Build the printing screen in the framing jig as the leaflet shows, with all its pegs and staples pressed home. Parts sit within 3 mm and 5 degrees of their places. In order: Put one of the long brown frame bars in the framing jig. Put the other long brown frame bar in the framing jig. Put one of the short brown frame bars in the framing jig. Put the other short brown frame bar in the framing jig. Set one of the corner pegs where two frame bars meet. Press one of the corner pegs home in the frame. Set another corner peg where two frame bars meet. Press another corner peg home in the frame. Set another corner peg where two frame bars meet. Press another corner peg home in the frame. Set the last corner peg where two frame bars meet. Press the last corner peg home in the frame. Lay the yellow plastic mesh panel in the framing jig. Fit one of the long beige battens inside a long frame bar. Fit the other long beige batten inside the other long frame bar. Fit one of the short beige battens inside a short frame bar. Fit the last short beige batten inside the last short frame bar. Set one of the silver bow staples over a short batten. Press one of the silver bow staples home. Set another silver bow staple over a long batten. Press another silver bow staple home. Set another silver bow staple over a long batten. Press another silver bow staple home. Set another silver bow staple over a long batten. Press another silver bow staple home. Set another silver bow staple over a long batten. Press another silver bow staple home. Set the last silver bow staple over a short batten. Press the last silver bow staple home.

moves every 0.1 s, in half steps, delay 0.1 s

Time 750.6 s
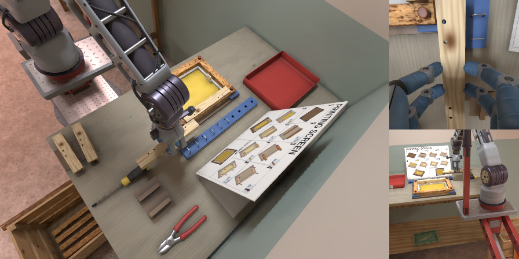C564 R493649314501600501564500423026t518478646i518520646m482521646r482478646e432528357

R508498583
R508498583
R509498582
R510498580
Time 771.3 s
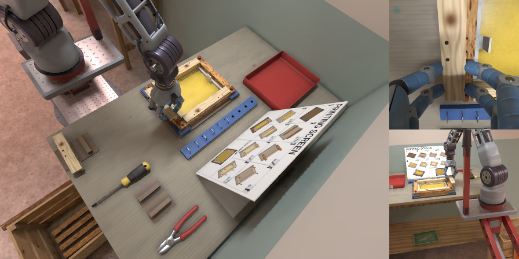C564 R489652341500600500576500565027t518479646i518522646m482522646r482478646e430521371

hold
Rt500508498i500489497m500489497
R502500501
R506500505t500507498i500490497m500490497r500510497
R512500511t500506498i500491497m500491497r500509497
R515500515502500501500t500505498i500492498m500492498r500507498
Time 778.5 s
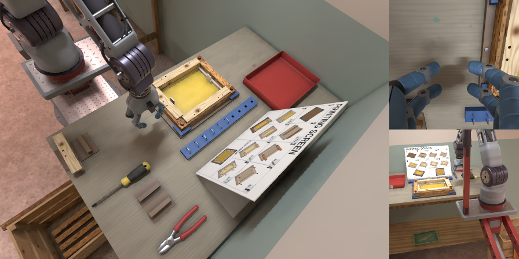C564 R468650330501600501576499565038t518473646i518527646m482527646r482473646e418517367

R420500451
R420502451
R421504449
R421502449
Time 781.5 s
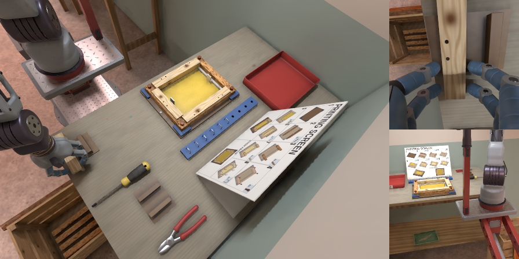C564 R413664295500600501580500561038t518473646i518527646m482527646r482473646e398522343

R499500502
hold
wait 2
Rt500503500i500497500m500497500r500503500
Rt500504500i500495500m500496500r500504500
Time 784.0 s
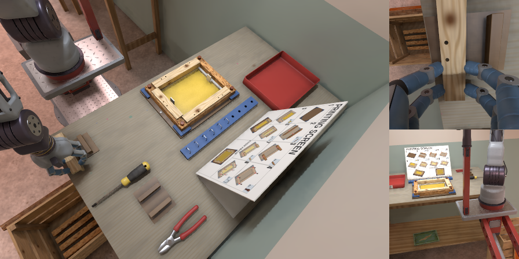C564 R413664295500600501580500561026t518479646i518521646m482521645r482479646e398522343

R500484500m500481493
R501484498i500481493
R501486498t500512496m500482494r500518494
R501486498t500511496i500483494m500483494r500516494
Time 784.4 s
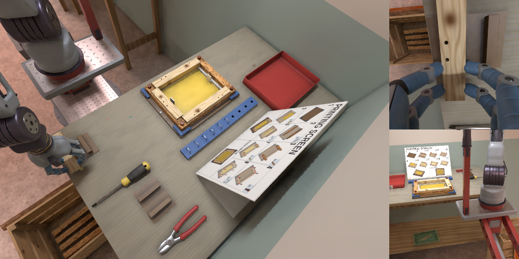C564 R413661295500600501580500561026t518479646i518521646m482522646r482479646e397520346

R498486499i500484494m500484495r500516495
R498488499t500510497i500485495m500485495r500515495
R500492500
Rm500486495
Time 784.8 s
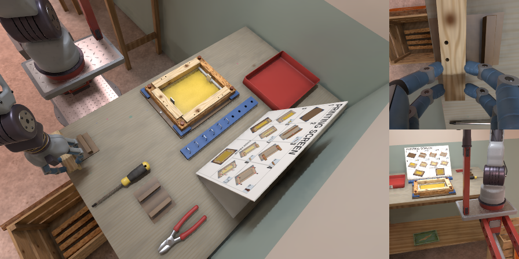C564 R413659295500600501580500561027t518479646i518521646m482522646r482479646e396519347

Ri500486495r500514495
Rt500510497m500487496
R500498500
R504486505500504500500
R511472510500508500500t500509497i500487496r500513496
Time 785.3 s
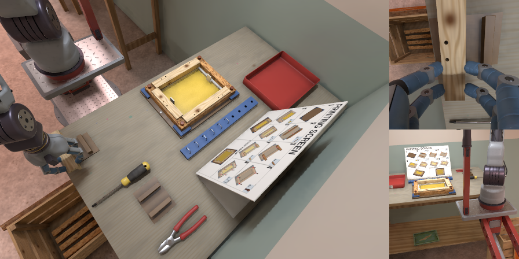C564 R413657295500600501580500560027t518478646i518521646m482522646r482479646e396519348

R520458517500514500500
R526454523500520500500m500488496
R535468532500528500500
R542488540500534500500
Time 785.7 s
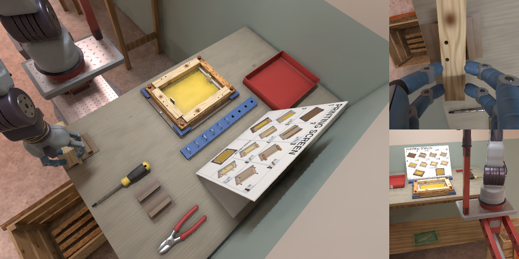C564 R419649300500600500588500548027t518478646i518521646m482522646r482479646e396515357

R547496543500536500500
R547498543500536500500
R547500543500538500500
R547502545501538498500
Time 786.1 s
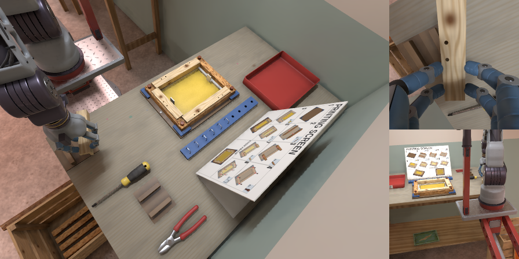C564 R429649309499600500597501522027t518478646i518521646m482522646r482479646e400513362

R549500544501536498500
R549500544503536499500
R549500544502536501500
R548498546500538500500
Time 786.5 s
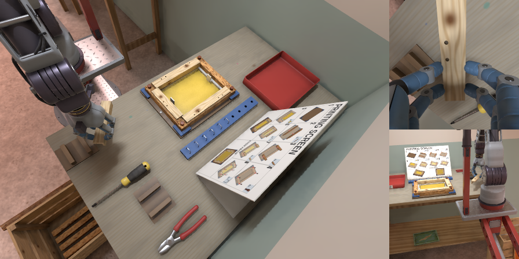C564 R439649318499600500600501496027t518478646i518521646m482522646r482479646e403513366

R548498546501538498500
R547498545501536498500
R546500542500536500500
R547500543500536500500
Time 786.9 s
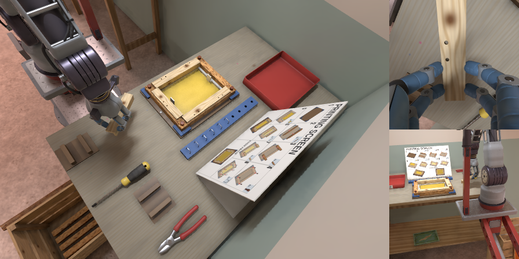C564 R449649328499600500595501469027t518478646i518521646m482522646r482479646e407513370

R549502544501538498500
R549502544501538498500
R547500543501536498500
R548498541500536500500
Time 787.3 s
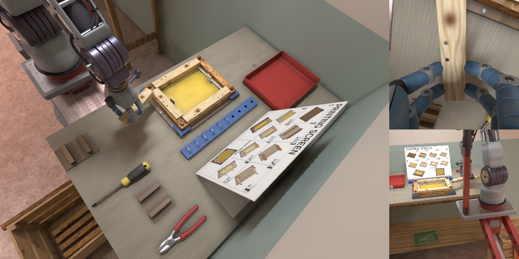C564 R459649337500600500583500445027t518478646i518521646m482522646r482479646e411513373

R546498542500536500500
R546500542501536498500
R543500543501536498500
R543500543503538499500
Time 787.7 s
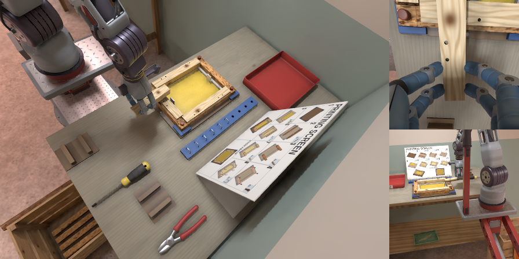C564 R469649346500600500566500425027t518478646i518521646m482522646r482479646e415514376

R544500541502538501500
R545500539500536500500
R544500541500536500500
R544498541501536498500
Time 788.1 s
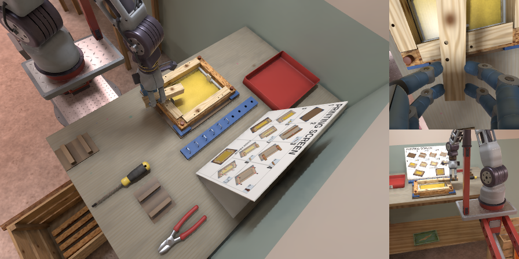C564 R478649355499600500543500410027t518478646i518521646m482522646r482479646e420515379

R544500541501536498500
R541500542501538498500
R543500543500538500500
R544500541500536500500
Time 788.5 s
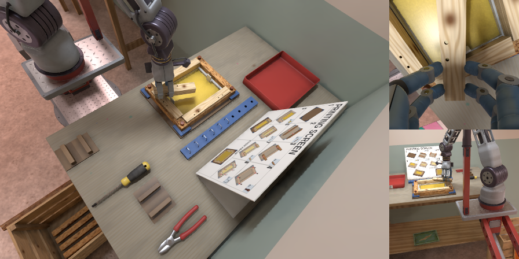C564 R487649364500600500517500401027t518478646i518521646m482522646r482479646e425517382

R545502539501536498500
R544502541501536498500
R544500541500536500500
R544500541500536500500
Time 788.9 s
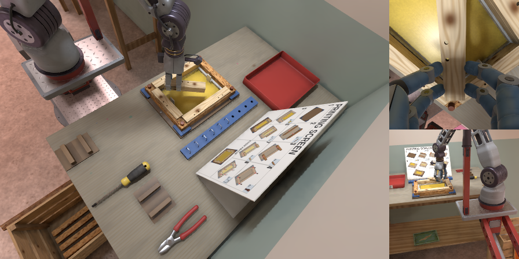C564 R496649372500600500491500400027t518478646i518521646m482522646r482479646e431519385

R544500541501538498500
R543502543501538498500
R542502540500536500500
R543500538500536500500
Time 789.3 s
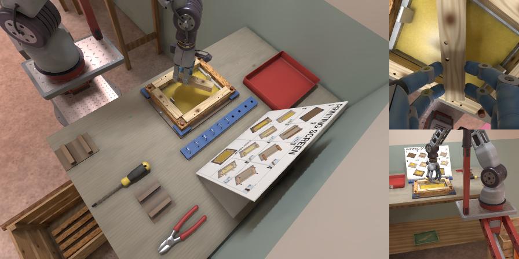C564 R506649381500600500464500407027t518478646i518521646m482522646r482479646e437522389

R543500538501536498500
R544500541501536498500
R543500543500536500500
R542500540500536500500
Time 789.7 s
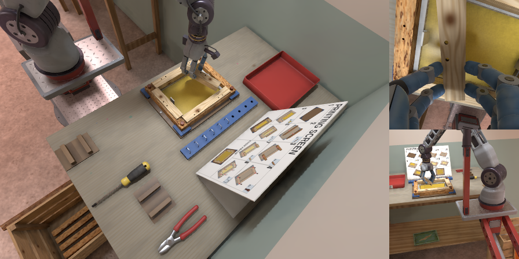C564 R515649389500600500441500419027t518478646i518521646m482522646r482479646e442526393

R538500536500534500500
R532500533501528498500
R530502529501522498500
R527506526500514500500
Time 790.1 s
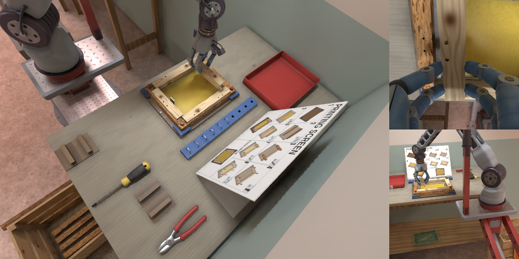C564 R522649396501600500425500434027t518478646i518521646m482522646r482479646e447529396

R521508520500508500500
R514508512
R506504505
R504500502
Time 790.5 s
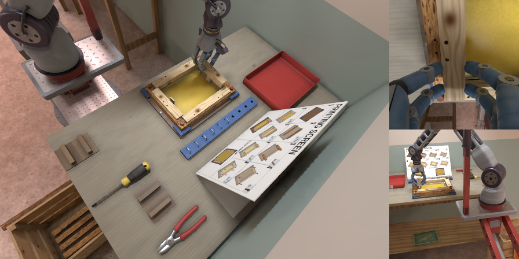C564 R525651399500600500423500436027t518478646i518521646m482522646r482479646e450531397

hold
hold
hold
R504502505
R511504510
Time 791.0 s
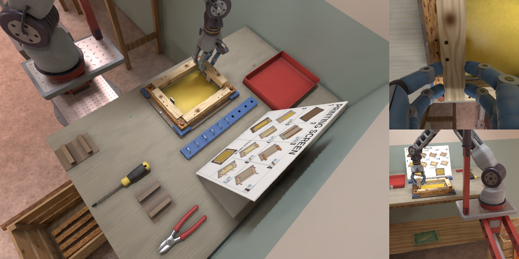C564 R526651400501600500423501436027t518478646i518521646m482522646r482479646e450532397

R513506514
R514506512
R512504511500498500500
R510502507
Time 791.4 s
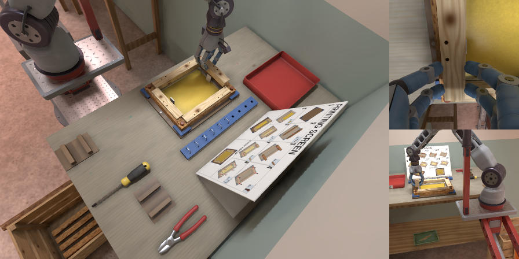C564 R529652402500600500423500436027t518478646i518521646m482522646r482479646e452534399

hold
R502502501
hold
R500500500
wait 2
R500506500
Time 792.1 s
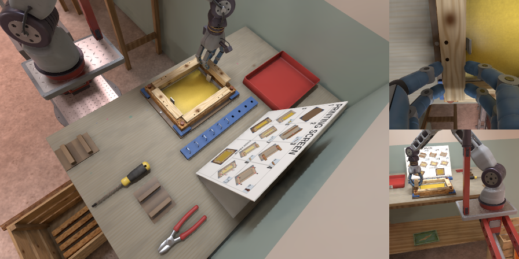C564 R529652403501600500424500436027t518478646i518521646m482522646r482479646e452534399

R500512500
R498516499
R497514501
R499514502
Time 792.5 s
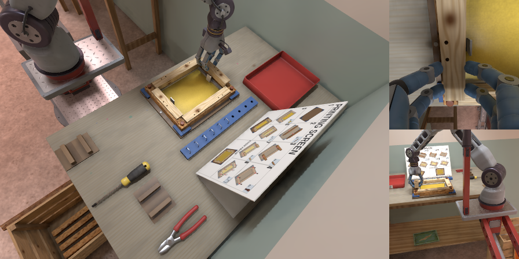C564 R529655403501600500424500436027t518478646i518521646m482522646r482479646e454535399

R499514502
R500514500
R500512500
R502512501
